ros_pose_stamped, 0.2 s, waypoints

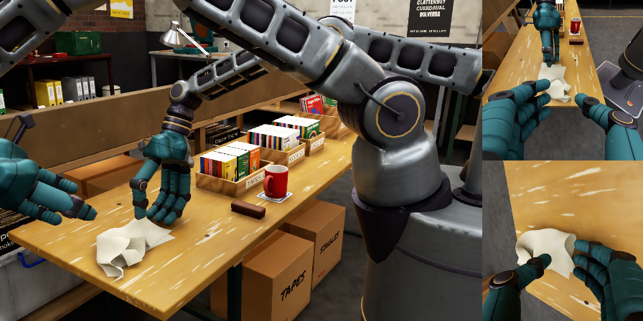R 426 643 54, -34 33 -88, 62 -62 -47, 52, tips 0 -41 232, 37 38 234, 0 39 235, -37 39 235. L 171 799 202, 54 -54 -64, -71 -70 0, 56, tips 0 44 232, 37 -41 235, 0 -41 235, -37 -41 235. Camera -665 612 580, 92 -19 -33, -20 -98 1
right_pose: {position: {x: 0.4255, y: 0.6432, z: 0.0541}, orientation: {x: -0.895, y: -0.373, z: 0.094, w: 0.226}}
right_gripper: {position: 0.0518}
right_thumb: {thumb_x: 0.0000, thumb_y: -0.0413, thumb_z: 0.2318}
right_index: {index_x: 0.0368, index_y: 0.0383, index_z: 0.2344}
right_middle: {middle_x: 0.0000, middle_y: 0.0388, middle_z: 0.2348}
right_ring: {ring_x: -0.0368, ring_y: 0.0386, ring_z: 0.2346}
left_pose: {position: {x: 0.1707, y: 0.7992, z: 0.2023}, orientation: {x: 0.837, y: -0.349, z: 0.389, w: 0.162}}
left_gripper: {position: 0.0561}
left_thumb: {thumb_x: 0.0000, thumb_y: 0.0436, thumb_z: 0.2319}
left_index: {index_x: 0.0368, index_y: -0.0406, index_z: 0.2347}
left_middle: {middle_x: 0.0000, middle_y: -0.0408, middle_z: 0.2346}
left_ring: {ring_x: -0.0368, ring_y: -0.0406, ring_z: 0.2346}

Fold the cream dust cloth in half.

right_pose: {position: {x: 0.4277, y: 0.6443, z: 0.0530}, orientation: {x: -0.895, y: -0.372, z: 0.094, w: 0.226}}
right_gripper: {position: 0.0525}
right_thumb: {thumb_x: 0.0000, thumb_y: -0.0418, thumb_z: 0.2321}
right_index: {index_x: 0.0369, index_y: 0.0386, index_z: 0.2344}
right_middle: {middle_x: 0.0000, middle_y: 0.0392, middle_z: 0.2349}
right_ring: {ring_x: -0.0369, ring_y: 0.0387, ring_z: 0.2350}
left_pose: {position: {x: 0.1715, y: 0.7985, z: 0.2022}, orientation: {x: 0.837, y: -0.348, z: 0.389, w: 0.162}}
left_gripper: {position: 0.0563}
left_thumb: {thumb_x: 0.0000, thumb_y: 0.0437, thumb_z: 0.2318}
left_index: {index_x: 0.0369, index_y: -0.0403, index_z: 0.2342}
left_middle: {middle_x: 0.0000, middle_y: -0.0412, middle_z: 0.2349}
left_ring: {ring_x: -0.0369, ring_y: -0.0404, ring_z: 0.2340}
